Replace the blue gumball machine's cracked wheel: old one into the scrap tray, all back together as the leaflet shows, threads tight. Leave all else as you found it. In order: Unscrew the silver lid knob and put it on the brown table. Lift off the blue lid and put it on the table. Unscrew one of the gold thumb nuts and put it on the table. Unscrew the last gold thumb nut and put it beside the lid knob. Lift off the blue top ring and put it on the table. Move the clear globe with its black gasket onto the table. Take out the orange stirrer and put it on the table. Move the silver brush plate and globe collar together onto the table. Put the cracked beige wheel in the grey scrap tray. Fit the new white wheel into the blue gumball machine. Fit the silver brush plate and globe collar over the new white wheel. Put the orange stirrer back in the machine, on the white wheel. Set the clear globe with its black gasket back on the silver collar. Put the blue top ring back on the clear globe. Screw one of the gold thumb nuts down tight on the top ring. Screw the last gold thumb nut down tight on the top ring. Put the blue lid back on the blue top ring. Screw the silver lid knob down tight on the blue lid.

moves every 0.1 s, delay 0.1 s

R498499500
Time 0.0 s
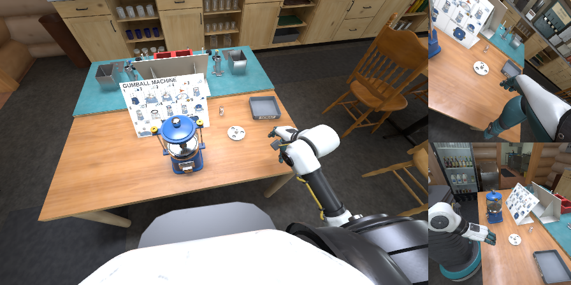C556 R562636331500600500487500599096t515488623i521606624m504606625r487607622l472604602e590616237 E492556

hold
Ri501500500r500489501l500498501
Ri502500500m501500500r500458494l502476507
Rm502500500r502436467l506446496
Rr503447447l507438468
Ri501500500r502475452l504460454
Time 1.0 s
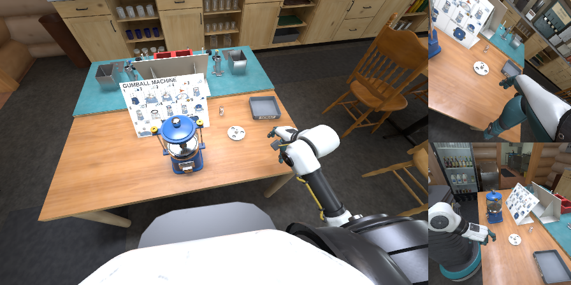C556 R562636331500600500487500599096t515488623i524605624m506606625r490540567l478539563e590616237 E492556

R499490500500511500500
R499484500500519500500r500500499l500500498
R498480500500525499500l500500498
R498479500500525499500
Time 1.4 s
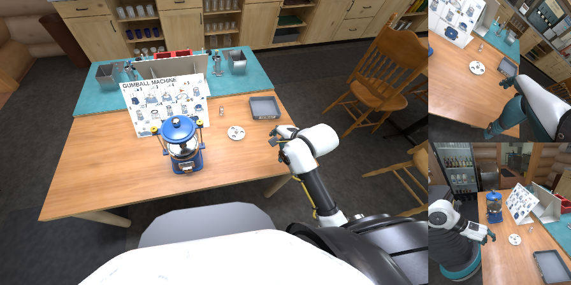C556 R562633331499600500500500600096t515488623i524605624m506606625r490540566l479539562e583620238 E492556

R498481500499522500500
R499487500499514500500
R499494500499507499500
R500498500500502499500
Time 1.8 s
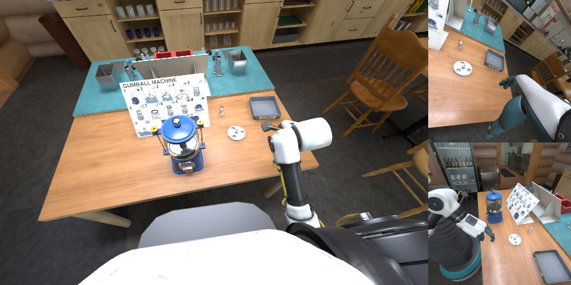C556 R562626331499600500529500596096t515488623i524605624m506606625r490540566l478539560e563628246 E492556

R499499500
hold
R498498500
R498492501e502493501
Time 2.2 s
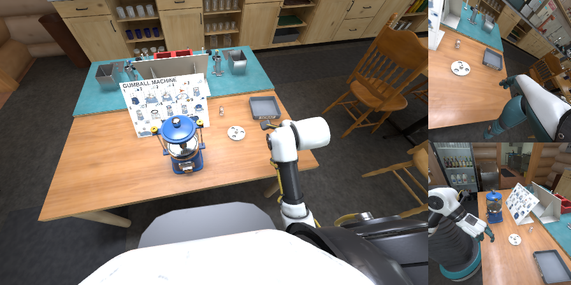C556 R562626331500600500530500595096t515488623i524605624m506606625r490540566l478539560e561628247 E492556

R498484501e502485501
R498475501e502477502
R498473500e503475501
R499474500e503475501
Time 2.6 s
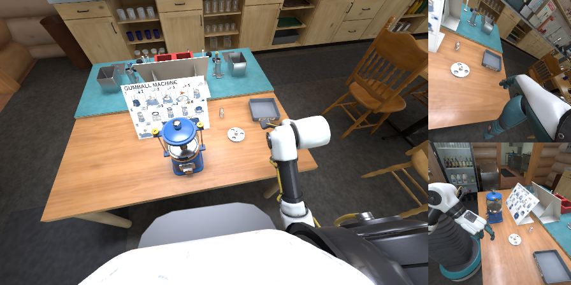C556 R562625332500600500530500595096t515488623i524605624m506606625r490540566l478539560e560628248 E492556

R499479500e503477497
R499488500e503482495
hold
hold
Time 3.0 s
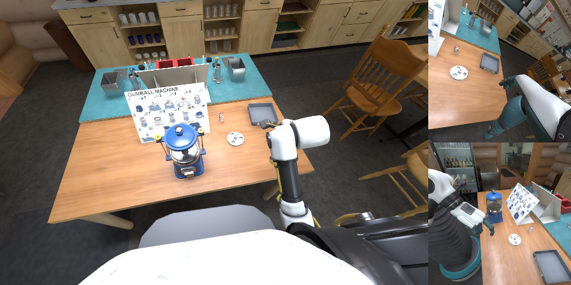C556 R562626333500600500530500595096t515488623i524605624m506606625r490540566l478539560e560628249 E492556

hold
hold
hold
B500501500
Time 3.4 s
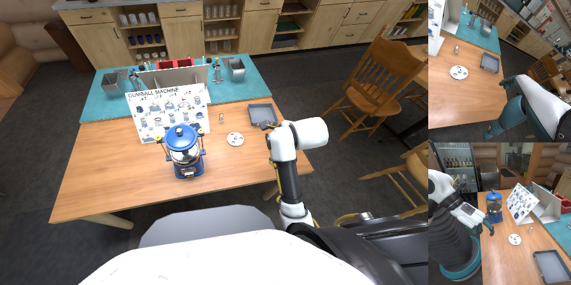C556 R562627333500600500530500595096t515488623i524605624m506606625r490540566l478539560e560628248 E492556

B499505501
R498498500 B497512502
B494520504
B492528505
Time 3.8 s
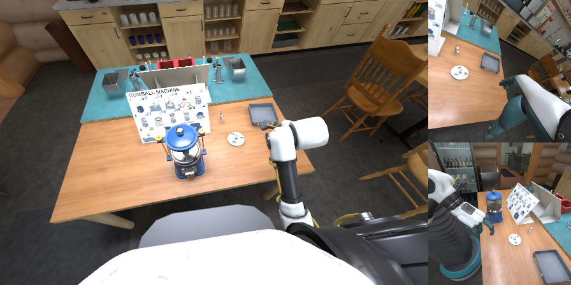C556 R561627332499600500530500595096t515488623i524605624m506606625r490540566l478539560e558629248 E492556

B491535506
B489541507
B487546509
B486551510
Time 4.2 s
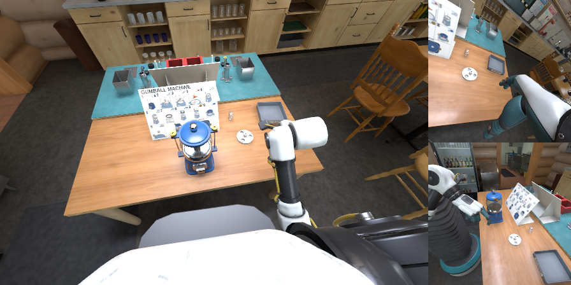C556 R561626332500600500530500595096t515488623i524605624m506606625r490540566l478539560e558629248 E492556

B486555510
B485558510
B484558511
B484559511
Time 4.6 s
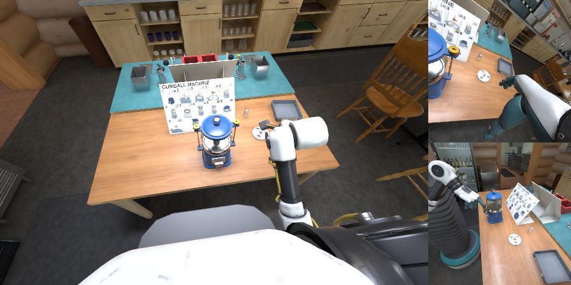C556 R562626333500600500530500595096t515488623i524605624m506606625r490540566l478539560e559629248 E492556

B484558510
B485556510
B485553510
B487549509
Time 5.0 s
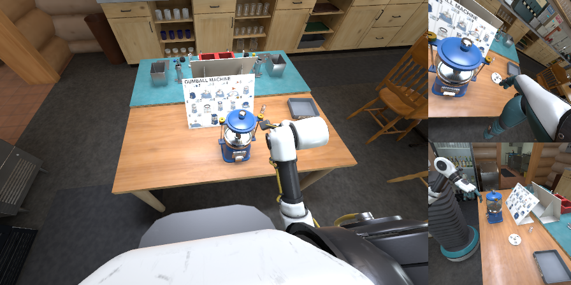C556 R562626333500600500530500595096t515488623i524605624m506606625r490540566l478539560e561628248 E492556

B488545508
B490539507
B491532506
B493524505
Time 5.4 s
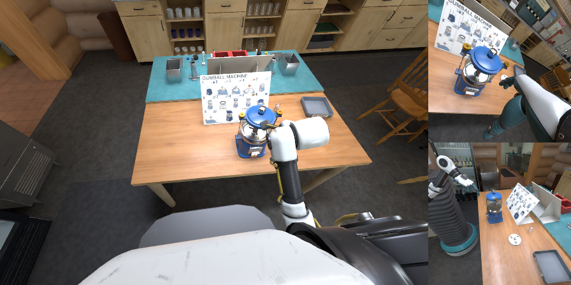C556 R563626333500600500530500595096t515488623i524605624m506606625r490540566l478539560e562628248 E492556

B495517503
B498509501
hold
hold
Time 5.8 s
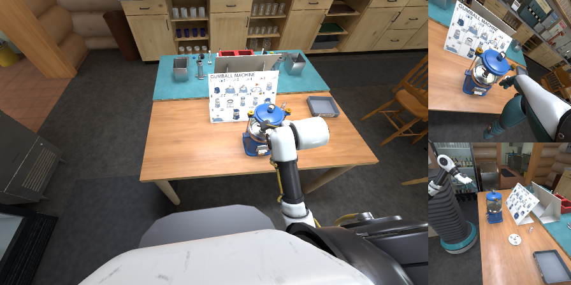C556 R563626333500600500530500595096t515488623i524605624m506606625r490540566l478539560e562628249 E492556

hold
hold
hold
hold
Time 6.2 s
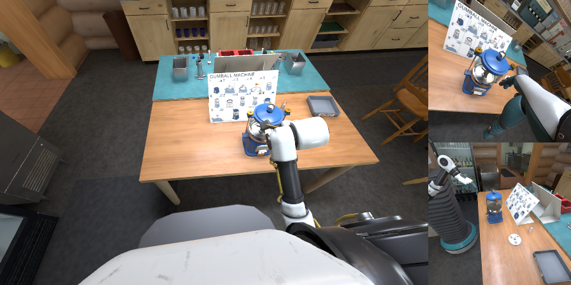C556 R562627333500600500530500595096t515488623i524605624m506606625r490540566l478539560e560628248 E492556

hold
hold
hold
E490495
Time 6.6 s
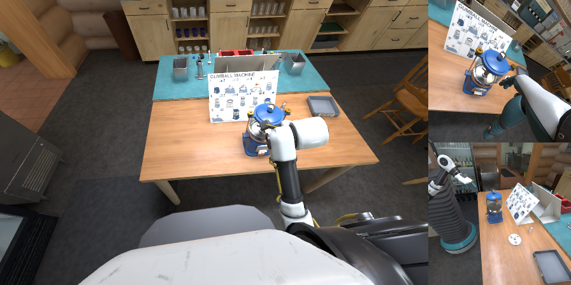C556 R562626333500600500530500595096t515488623i524605624m506606625r490540566l478539560e560628248 E492556

E467484
E442472
E430466
E442472
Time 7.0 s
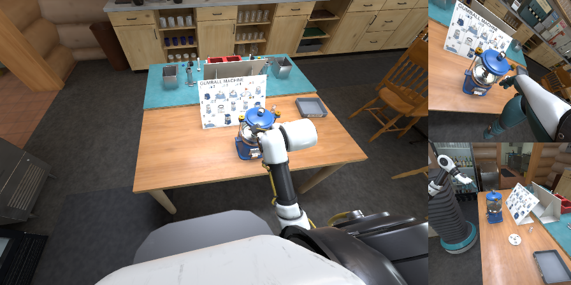C553 R551627337500600500521500598096t515488623i524605624m506606625r490540566l478539560e558629253 E487554

hold
hold
hold
hold
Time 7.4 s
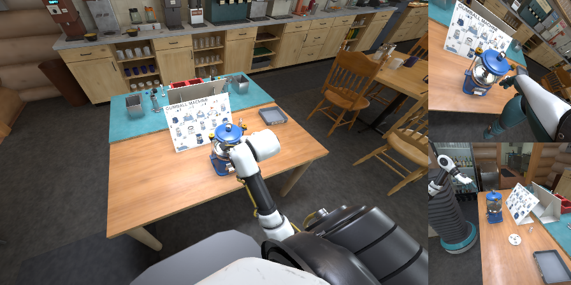C548 R529629344500600500501500600096t515488623i524605624m506606625r490540566l478539560e552632263 E475548

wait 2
R498498501
R498496507500501500500
R497492516500503500500
R495487528500506500500
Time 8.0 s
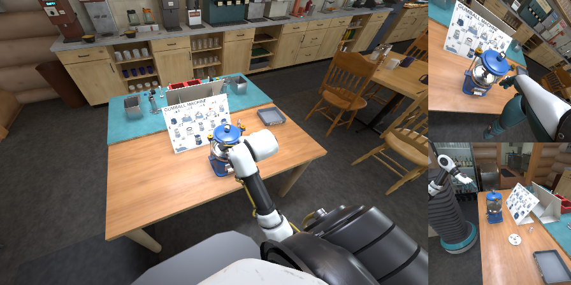C547 R528629345500600500501500600096t515488623i524605624m506606625r490540566l478539560e551632264 E475548

R494484538500508500500
R492482546500508500500
R491483550500509499500
R489486551500509499500
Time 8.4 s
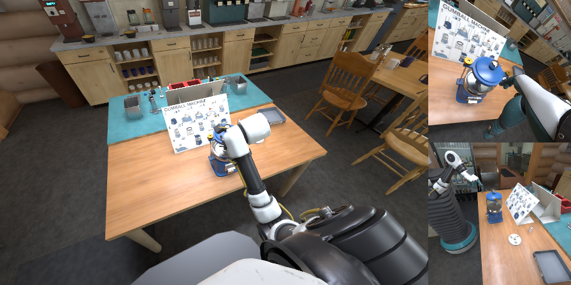C547 R527624358499600499510501600096t515488623i524605624m506606625r490540566l478539560e545628279 E475548

R488490549501509500500
R488493547501509500500
R489495542501508500500
R491497534501506499500
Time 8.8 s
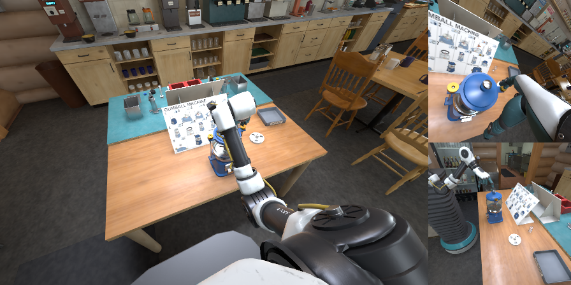C547 R523620378499600499522501598096t515488623i524605624m506606625r490540566l478539560e534621294 E475548

R494498523501504500500
R497499511501503500500
R499498503
R499498499
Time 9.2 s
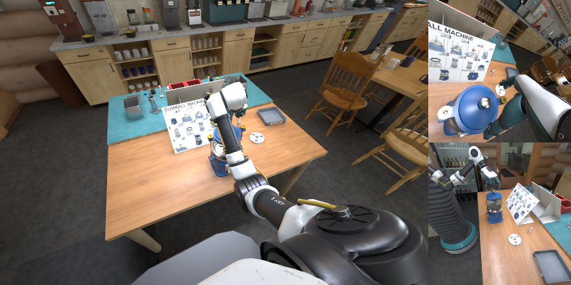C548 R521620388500600499528501596096t515488623i524605624m506606625r490540566l478539560e529616300 E475548

hold
hold
hold
hold
R499497497
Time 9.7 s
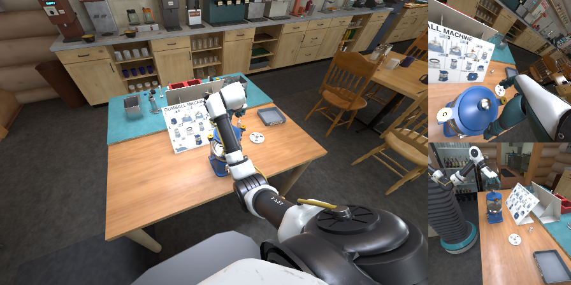C547 R521620389500600500529500596096t515488623i524605624m506606625r490540566l478539560e529616301 E475548

hold
hold
hold
R498500499500508500500t500505501i500493501m500494500
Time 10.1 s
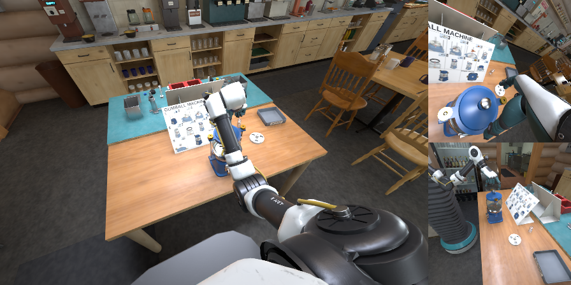C547 R520620388500600500529500596096t515488623i524605624m506606625r490540566l478539560e529616300 E475548

R496502500500518500500t500512501i500485501m500488500
R494504500500526500500t500512501i500486501m500488500
R493504500500530500500t500513500i500489500m500488500
R494505500500532499500t500512500i500490500m500488500
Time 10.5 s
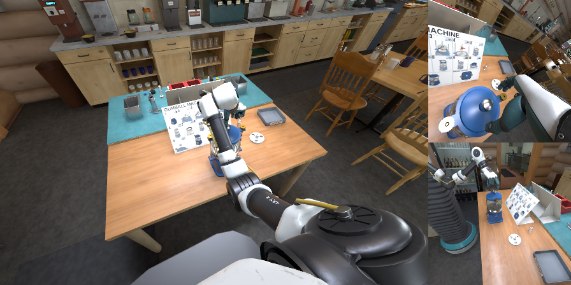C547 R519621389499600500552501586079t515499624i524591626m506595625r490540566l478539560e523614301 E475548

R494506501500533499500t500506500i500496500m500489500
R496510501500533499500t500506500i500496500m500495500
R497513500500532500500t500504500
R499514499500528500500t501516499i500492499m500495499r500501498l501500498
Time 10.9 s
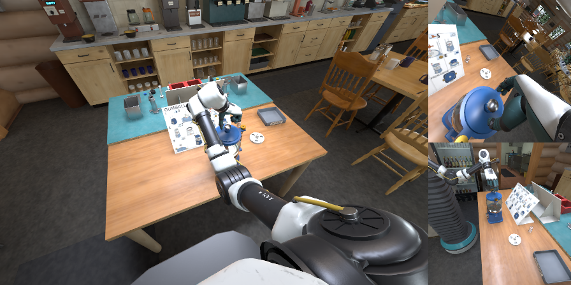C548 R517625390500600500583500555061t515509624i524584626m506584625r490540566l478539560e515609304 E475548

R499511499501523500500t500504500i500498500m500497500r500501500l501500499
R500506499501514500500t501515498i499492499m500491498r500500498l501500498
Rt499493500i500503500m500502500r500500501l500500501
hold
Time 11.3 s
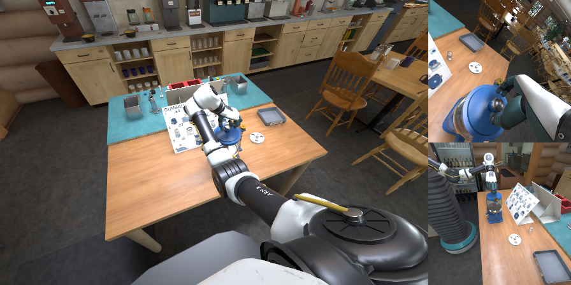C548 R517629390500600500595500531042t516520624i523578625m506578624r490540565l479539559e513605307 E475548

Rt499490501l500500501
R499498498r500500501
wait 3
R499498498
hold
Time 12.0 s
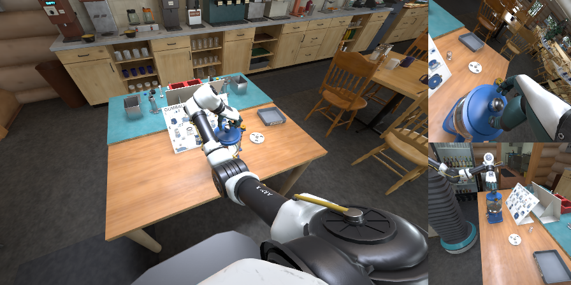C548 R517629390500600500595500531056t515511624i524582625m506582625r490540566l479539560e513605307 E475548

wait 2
Rt500513500i500488500m500489500
R499498498500499500500
R499498498500498500500t500512500i500488500m500489500
R499499498500498500500t500503500i500496500m500496500
R499499498500498500500t501511497i499495499m500495499r500500499l500500499
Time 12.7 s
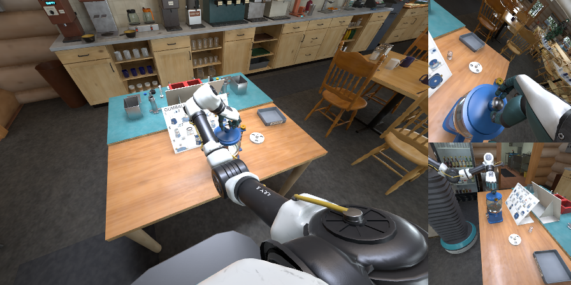C548 R517629389499600500595500532034t515523625i524571625m506572625r490540566l479539560e513605307 E475548

R498499498500498500500t503529490i498486496m500487495r500500497l501500497
R498498498500498500500t505543479i498478492m500479491
R499498499500495499500t506544477i498476491m499480491r500500497
R499498499500477500500i497475490m499480491r500500497l501500497
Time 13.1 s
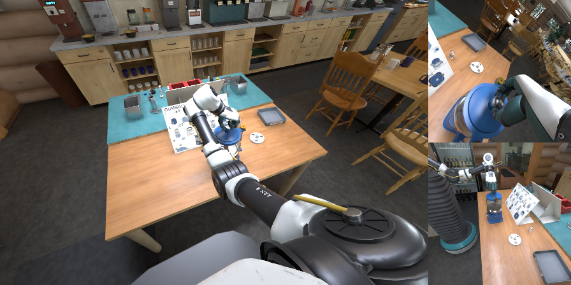C548 R517630389500600500594501535023t515529623i523567625m506566623r490540564l479539557e513606306 E475548

R500498499500458500500t506542478i496476491
R501498499500445501500t506537482i496478493m501482493r500500497
R500498499500443501500t505533485i497481494m501486494r500501497l500500498
R500498499500442500500t505529488i497484495m500488495l500500498
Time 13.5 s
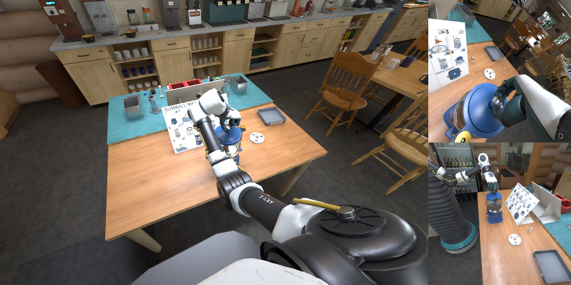C547 R517630389500600499569501573022t514530623i524567625m505566624r490540561l479539555e518613300 E475548

R499499499500442500500t504524491i497487496m500490496r500501497l500501498
R499498499500442500500t504520494i498489497m500493498l500501498
R499498499500442501500t503517495i499490497m500494498r500501498
R498498499500442501500t503516495m500495498l500501499
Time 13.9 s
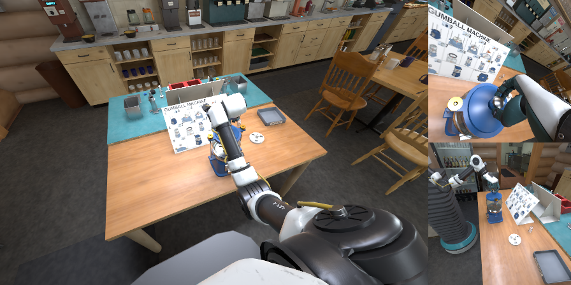C547 R517630389501600500498500600022t515529623i523567625m506566624r490541557l479540552e534619297 E475548

R498498498499442501500r499501499
R498498498499443501500r499501499l500501499
R498498498499443501500t503523492i498487496m500492497
R498498498500442501500t504527490i498485495m500490496r500501500l500501500
